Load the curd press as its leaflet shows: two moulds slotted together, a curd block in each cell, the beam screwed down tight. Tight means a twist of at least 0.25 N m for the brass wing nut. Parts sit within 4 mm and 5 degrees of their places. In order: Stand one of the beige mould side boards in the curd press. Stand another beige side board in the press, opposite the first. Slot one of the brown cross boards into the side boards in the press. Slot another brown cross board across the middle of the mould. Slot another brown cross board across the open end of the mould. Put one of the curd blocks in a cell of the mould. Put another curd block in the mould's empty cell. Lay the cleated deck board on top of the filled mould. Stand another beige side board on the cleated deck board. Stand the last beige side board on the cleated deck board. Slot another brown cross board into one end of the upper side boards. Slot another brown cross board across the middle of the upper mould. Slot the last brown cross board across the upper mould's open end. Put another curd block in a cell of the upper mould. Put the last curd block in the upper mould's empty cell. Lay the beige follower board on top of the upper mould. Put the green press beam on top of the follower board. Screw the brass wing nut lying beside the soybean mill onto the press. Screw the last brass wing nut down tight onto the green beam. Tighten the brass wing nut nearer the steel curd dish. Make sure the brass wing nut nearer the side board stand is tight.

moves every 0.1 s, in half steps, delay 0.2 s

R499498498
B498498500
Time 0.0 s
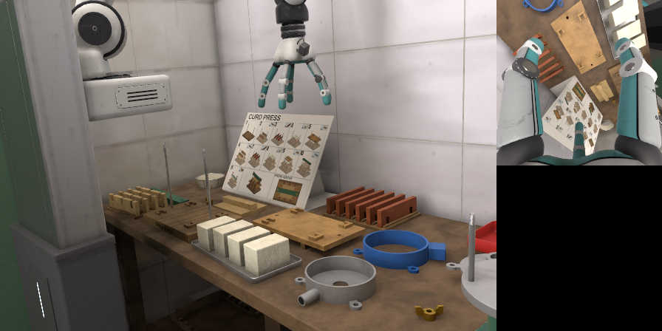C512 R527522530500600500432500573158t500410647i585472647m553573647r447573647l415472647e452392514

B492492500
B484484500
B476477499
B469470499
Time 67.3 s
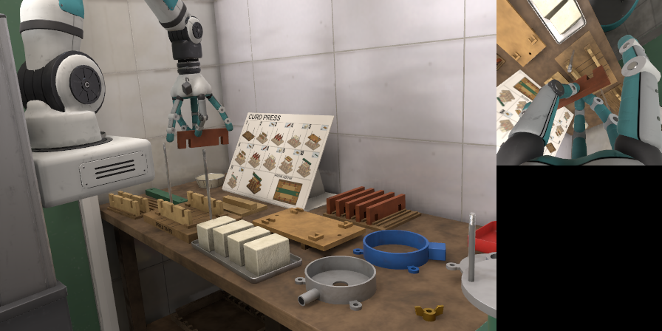C512 R459539542498600502439497579008t500488646i589471645m506510646r494510645l410471645e423414468

R481578501
R490576499
R494574498
R496572499
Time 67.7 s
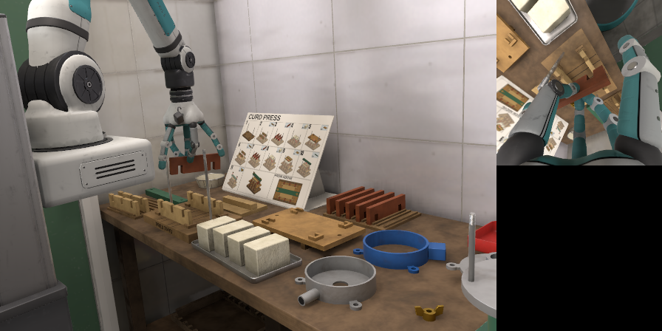C512 R453555543498600502439497579008t500488646i589471645m506510645r493510645l410471645e426417478

R499568498
R501552498
R501534496501500498500
R501516496m495484491r505485491
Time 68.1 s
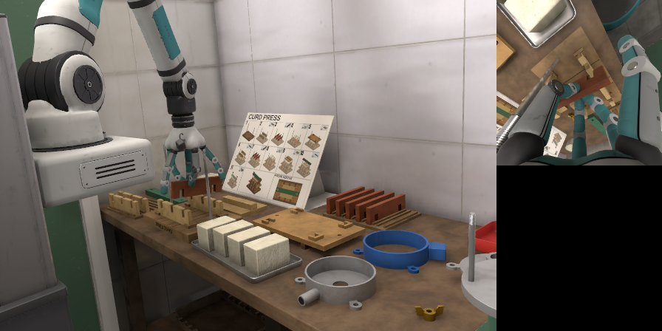C512 R452571543498600502439497579008t500488646i589471645m506510645r494510645l410471645e431423491

hold
hold
hold
hold
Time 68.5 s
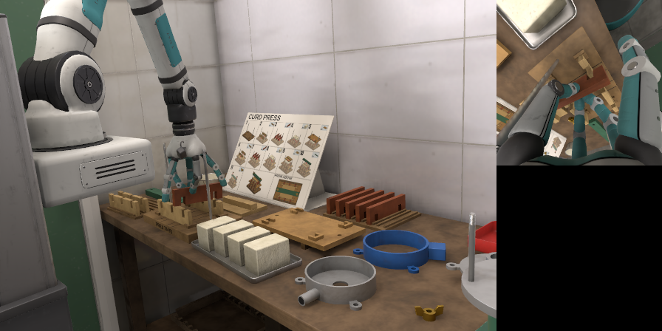C512 R453576543498600502439497579008t500488646i589471645m507510646r493510645l410471645e433425495

hold
R501500498
Rm495483490
R501498496
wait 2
R499498496502500499500
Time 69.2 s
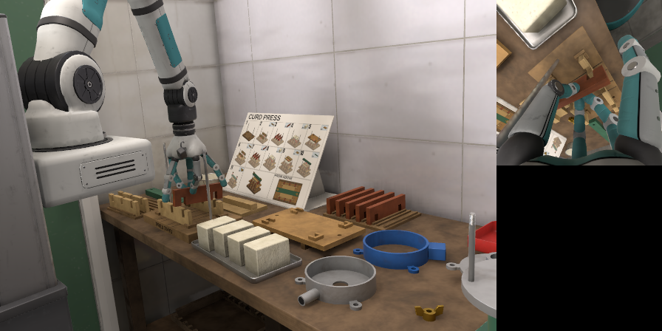C512 R453576543498600502439497579008t500488646i589471645m507510646r494510645l410471645e433425495

R499500496503500497500
R499500496502502494500m496483490r504484491
R499500496502502494500
R500498494504500495500
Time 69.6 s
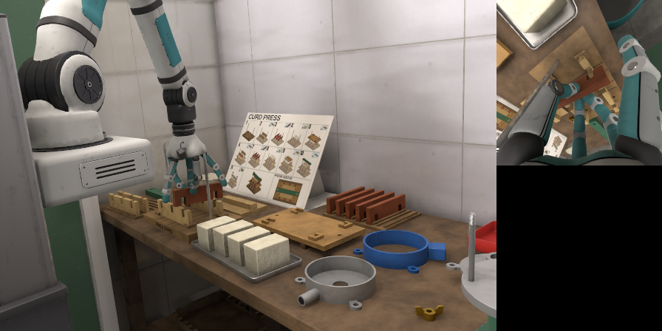C512 R453576543499600503439497579008t500488646i589471645m507510646r494510645l410471645e433425494

R500498494504500495500
hold
R499500496501502496500
R499500496502500494500
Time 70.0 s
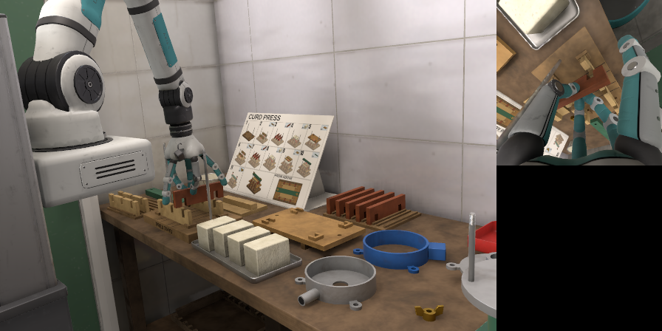C512 R453576542504600505440498580008t500488646i589471645m507509646r493510645l410471645e432424494

R499502496503500497500
R501512496
R501524496
R501528498501500498500
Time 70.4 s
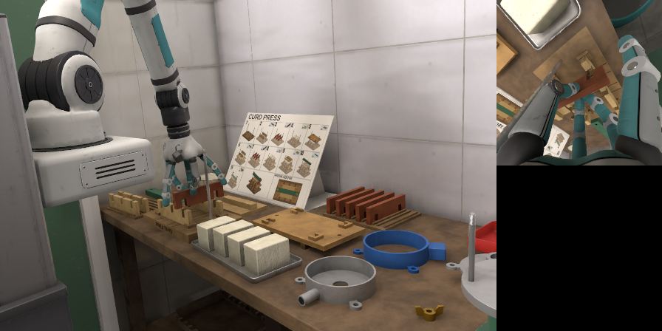C512 R453577542506600506440499580008t500488646i589471645m507509646r493510645l410471645e431424494

R499528498
R499526498
R501526498
R501526496
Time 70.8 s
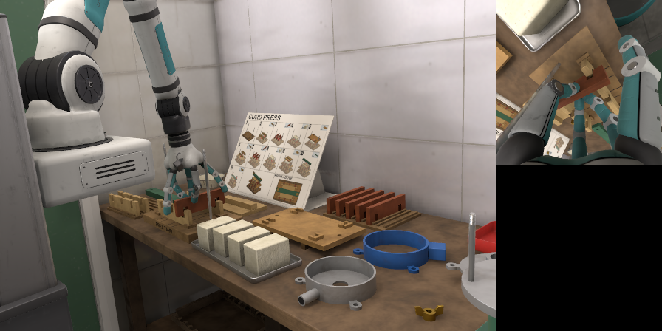C512 R453582542507600506440499580008t500488646i589471645m507509646r493510645l410471645e433428499

R499524496
R501514498
Rt500522485m497483491r503484491
hold
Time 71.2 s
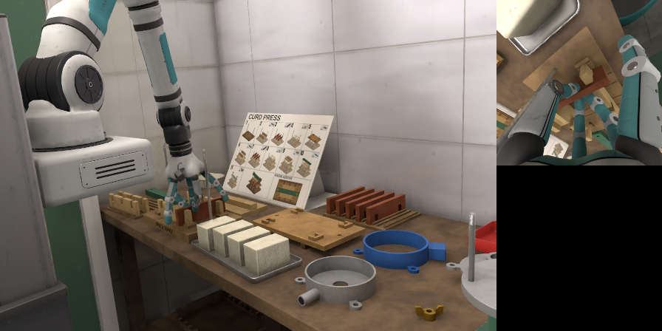C512 R453589542507600507440499580008t500488647i589471645m507509646r493510645l410471645e435432504

hold
Rt500512493m498492496r502492496
R499502496t500501500m500500499r501500500
R499500496t500499500m501501500r500501500
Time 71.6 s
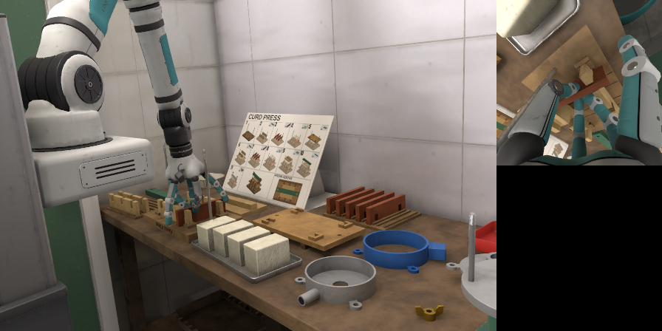C512 R453589542507600507440498580007t500487647i589471645m506509645r493509645l410471645e435432504

R501498496
R501494496t500500499m501501500r499501500
R499486496t500500499m502501500
R499472496t500498499m502502499r498502499
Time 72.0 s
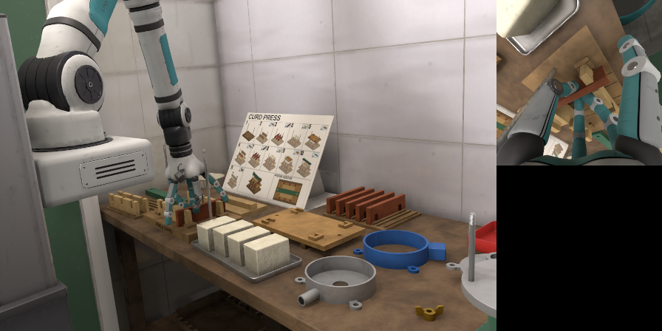C512 R453589542507600507440499580011t500485648i589471645m506510646r492511646l410471645e435432504

R501458498m502502499
R501442498i504499498m501502500r499501500l496499498
R501426498i514495492m501501501r499501501l487496492
R501410498i516494491m501501501r499501501l484495490
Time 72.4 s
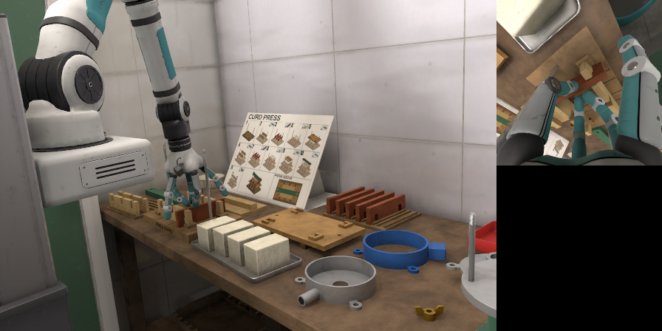C512 R453585542507600507440499580014t500484647i589471645m508512645r491512645l410471645e433428499

R502402494499500502500i513495492m501501501
R506398485500500506500i511496491r500501501l490497492
R515398475504500509500i506498495l492497493
R528402460506498516500
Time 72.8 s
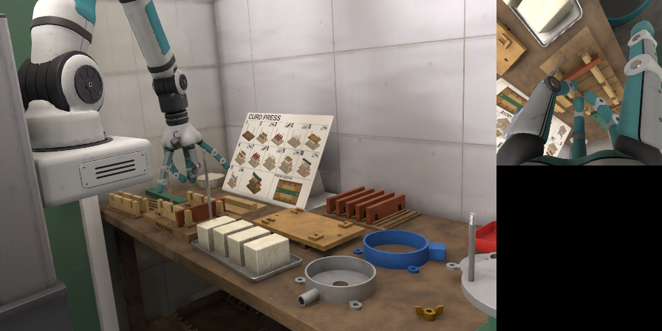C512 R453568542507599507440499580017t500483647i603466637m509513646r490513646l398467638e427419484

R542412448508498521500i504499496l496499497
R561440453509498519500i503499497
R580474467504498514500i503499497
R601508483i503499498
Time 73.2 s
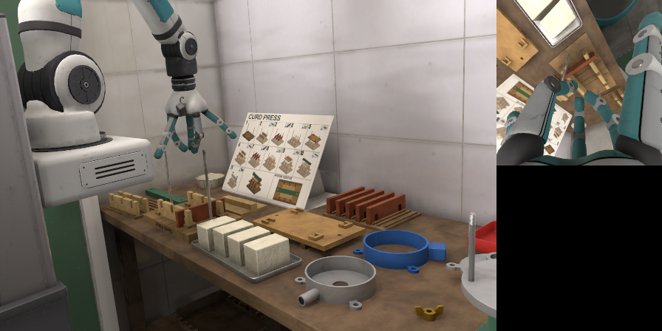C512 R458544534496599512440488579018t500483647i610464632m510514646r490514647l388464630e421413463

R612532493499500502500i504499496
R618542496i502499498
R618544496
R618542496
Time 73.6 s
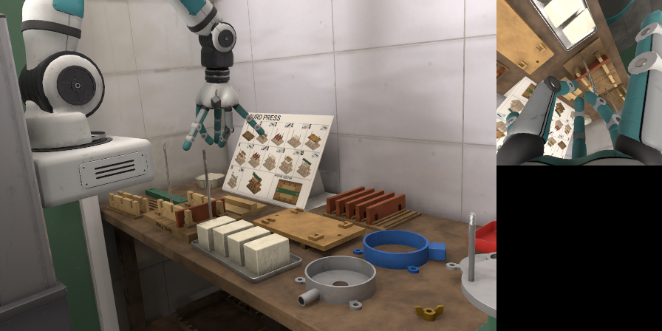C512 R478544530489598514440482578018t500483647i611464631m510514646r490514647l387464629e430415468

R618542496
R618544496
R618544496
R618542496
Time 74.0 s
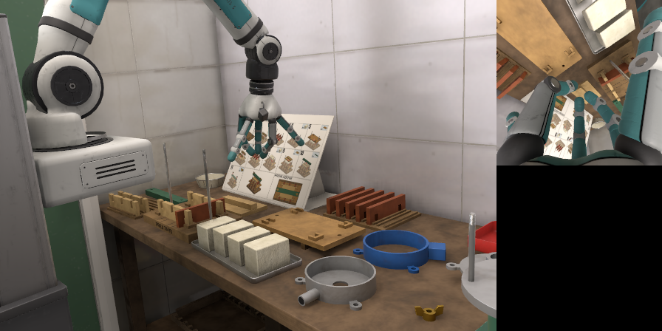C512 R501552530488598514440482578018t500483647i613463629m510514646r490514647l387464629e449423477

R617542498
R615544498
R615544498
R618542496
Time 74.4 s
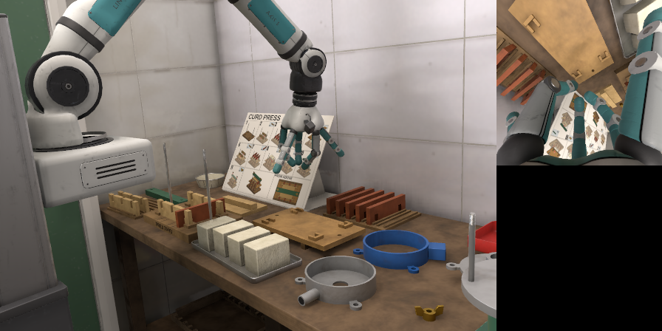C512 R530563529488598514440482578018t500483647i613463629m510514646r490514647l387464629e468437482

R617542498
R609540498
R602538498
R588542498
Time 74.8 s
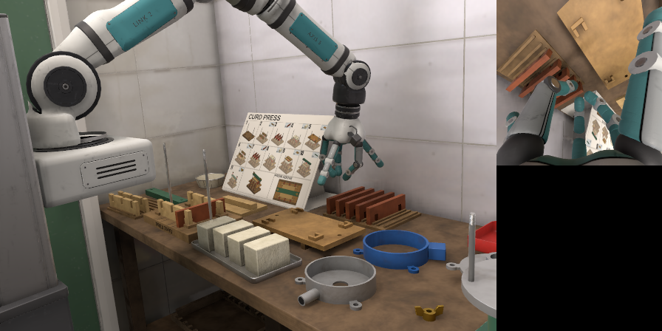C512 R555572529488598514440482578018t500483647i613463629m510514646r490514647l387464629e484456484

R571550500
R544548500
R518540501
R504522501
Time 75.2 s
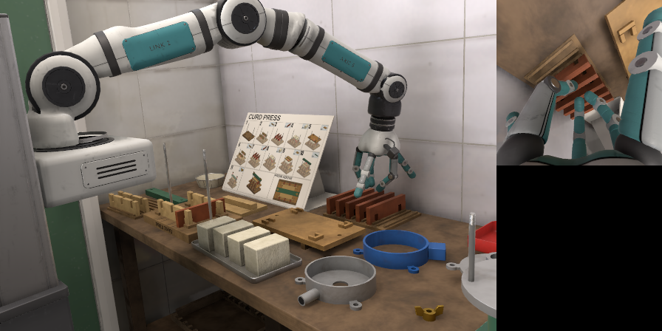C512 R575582528488598514440482578018t500483647i613463629m510514646r490514647l387464629e495480485

hold
hold
hold
hold
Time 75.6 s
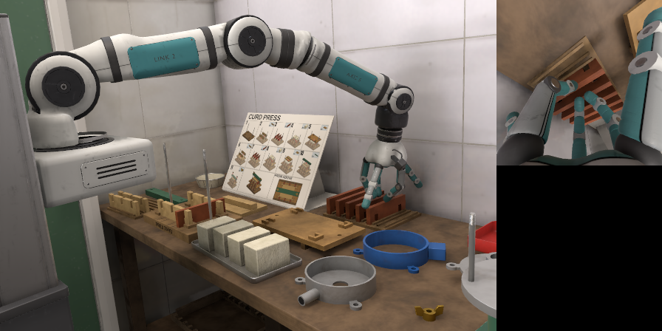C512 R578587529489598514440482578018t500483647i613463629m510514646r490514647l387464629e496487485

hold
R496498501
hold
hold
hold
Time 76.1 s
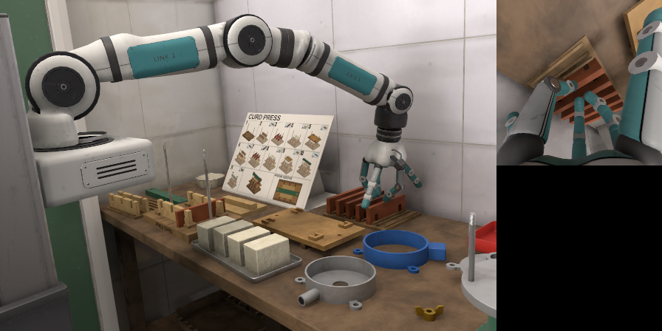C512 R577587529489598514440483578018t500483647i613463629m510514646r490514647l387464629e496487485

R499512498
R499524498
R498528499
R498522499
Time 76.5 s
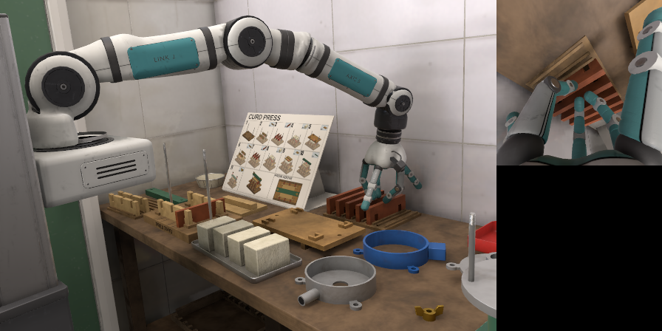C512 R577590529489598514440483578018t500483647i613463629m510514646r490514647l387464629e496488485

R496514499
hold
hold
hold
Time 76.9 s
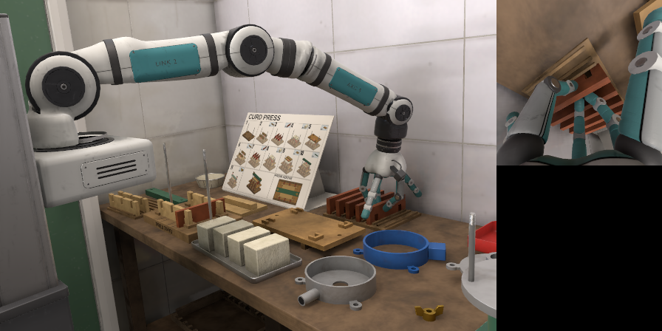C512 R577594529489598514440483578018t500483647i613463629m510514646r490514647l387464629e497492485

Rt500503500m499498501r502497500
Rt500505500m498497501r503496500
Rt500505500m497496500r503495500
Rm496495499r503495499
Rt500501499m499498499r501498499
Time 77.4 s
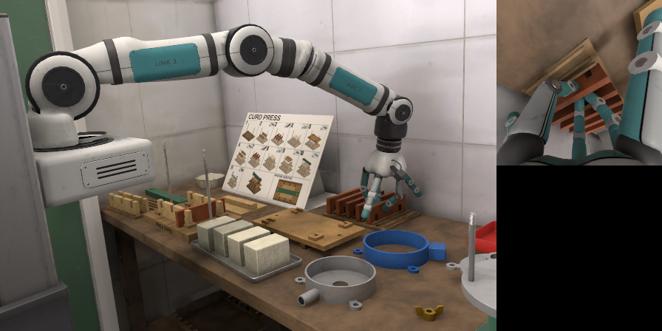C512 R577594529489598514440483578014t500485647i613463629m509513647r491512647l387464629e497492485

Rt500509495i499501501m496493496r505493495l502500502
Rt500517489i496502504m492488491r509488490l505501504
Rt500522485i494502506m489484488r511484487l506502505
R498488499i494502505l506502505
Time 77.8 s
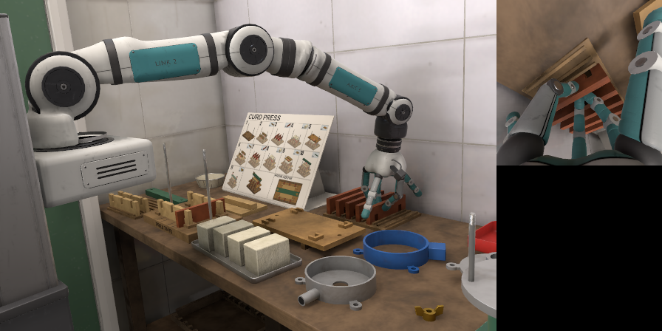C512 R577594529489598514440483578011t500486647i612463630m507511647r493510647l388464630e497492485

R498474499i494502505m490485489r509485489l506502505
R491450502t500520487i494502505m491485489l506502505
R480430505i494502505l506502504
R459422511i495502504l506502504
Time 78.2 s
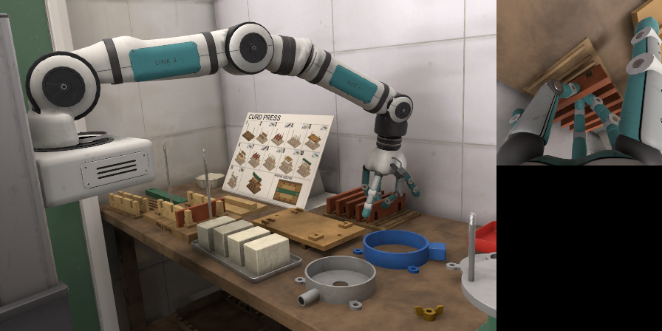C512 R577591529489598514440483578008t500487646i606466635m506510646r494510646l395466636e496490485

R429436521498500499500
R406456531497500497500l506502503
R391472537
R385482538498500499500r509484489l505502502
